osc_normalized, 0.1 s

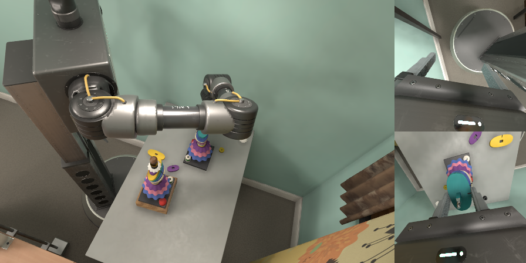R 460 -126 1011, -1 0 -100, -81 59 1, 48. L 44 164 670, 30 -22 -93, -86 -48 -16, 110. Base. Camera 153 -683 1967, 24 48 -84, 95 -30 9

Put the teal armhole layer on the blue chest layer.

[-0.001, -0.001, -0.045, 0.000, 0.000, 0.000, 0.18, 0.000, 0.000, 0.000, 0.000, 0.000, 0.000, -1.00, 0.000, 0.000, 0.000]
